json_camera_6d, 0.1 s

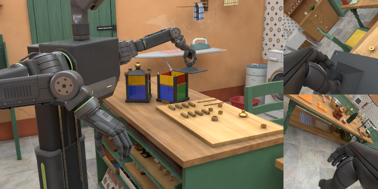R -71 145 790, 3 96 26, 98 2 -17, 40, tips 13 13 104, 18 66 105, 3 66 106, -10 66 102, -23 68 92. L 276 -178 1841, 3 96 26, -97 9 -23, 19, tips 13 -22 105, 20 -53 105, 6 -55 106, -9 -36 47, -18 -35 43. Base. Camera 572, -3 -96 -26
{"right": {"position": [-0.071, 0.145, 0.790], "rotation": [0.171, -0.263, 0.949, 0.985, 0.016, -0.173], "gripper": 0.040, "thumb": [0.013, 0.013, 0.104], "index": [0.018, 0.066, 0.105], "middle": [0.003, 0.066, 0.106], "ring": [-0.010, 0.066, 0.102], "little": [-0.023, 0.068, 0.092]}, "left": {"position": [0.276, -0.178, 1.841], "rotation": [0.246, 0.249, -0.937, -0.969, 0.090, -0.231], "gripper": 0.019, "thumb": [0.013, -0.022, 0.105], "index": [0.020, -0.053, 0.105], "middle": [0.006, -0.055, 0.106], "ring": [-0.009, -0.036, 0.047], "little": [-0.018, -0.035, 0.043]}, "base": [0.000, 0.000, 0.000]}

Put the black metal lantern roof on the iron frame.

{"right": {"position": [-0.071, 0.145, 0.790], "rotation": [0.171, -0.265, 0.949, 0.985, 0.016, -0.173], "gripper": 0.040, "thumb": [0.013, 0.013, 0.104], "index": [0.018, 0.066, 0.105], "middle": [0.003, 0.066, 0.106], "ring": [-0.010, 0.067, 0.102], "little": [-0.023, 0.067, 0.092]}, "left": {"position": [0.225, -0.206, 1.896], "rotation": [0.305, 0.252, -0.918, -0.952, 0.106, -0.287], "gripper": 0.005, "thumb": [0.014, -0.037, 0.100], "index": [0.019, -0.046, 0.103], "middle": [0.005, -0.047, 0.103], "ring": [-0.009, -0.036, 0.047], "little": [-0.018, -0.036, 0.043]}, "base": [0.000, 0.000, 0.000]}
